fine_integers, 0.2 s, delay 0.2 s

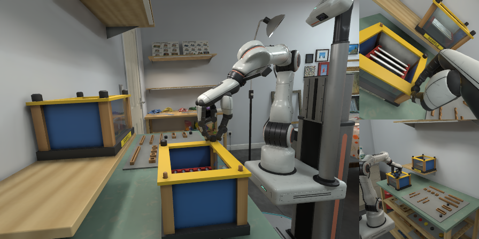R 450 239 176, 5 0 -100, 100 -1 5, 6, tips 22 47 176, 23 84 178, 9 63 90, -14 59 80, -31 59 72. Base. Camera 599 813 342, -7 -98 -18, -100 8 -5
45044,23854,17649,22031,21888,479,550,2173,4651,17623,2287,8412,17753,945,6252,9018,-1388,5890,8027,-3058,5888,7238,0,0,0

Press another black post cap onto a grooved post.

45054,23826,17389,22032,21889,479,0,2252,5740,17345,2429,7407,17429,942,6388,8970,-1473,6027,7959,-3000,5865,7232,-2,-7,1
